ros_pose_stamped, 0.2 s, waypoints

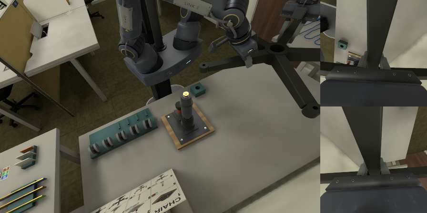R 507 66 1013, 18 39 -90, -91 42 0, 32. L 532 274 1014, 5 -25 -97, 98 19 0, 32. Base. Camera 737 -421 1426, -56 22 -80, 57 80 -18
right_pose: {position: {x: 0.5069, y: 0.0659, z: 1.0129}, orientation: {x: -0.526, y: 0.822, z: 0.118, w: 0.185}}
right_gripper: {position: 0.0319}
left_pose: {position: {x: 0.5318, y: 0.2736, z: 1.0143}, orientation: {x: 0.630, y: 0.766, z: -0.079, w: 0.100}}
left_gripper: {position: 0.0319}
base: {forward: 0.0000, left: 0.0000, turn_left: 0.000}

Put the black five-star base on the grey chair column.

right_pose: {position: {x: 0.4956, y: 0.0293, z: 1.0222}, orientation: {x: -0.521, y: 0.825, z: 0.109, w: 0.190}}
right_gripper: {position: 0.0000}
left_pose: {position: {x: 0.5212, y: 0.2378, z: 1.0235}, orientation: {x: 0.636, y: 0.760, z: -0.080, w: 0.103}}
left_gripper: {position: 0.0000}
base: {forward: 0.0001, left: 0.0000, turn_left: 0.000}
